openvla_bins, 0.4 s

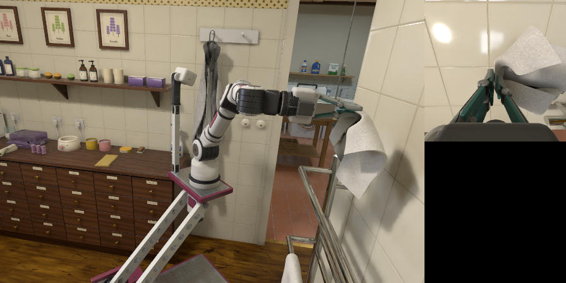R 343 -77 638, 99 12 -12, -7 94 33, 4. Camera 1678, 5 -94 -33

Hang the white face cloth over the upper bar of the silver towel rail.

124 142 88 128 140 130 0
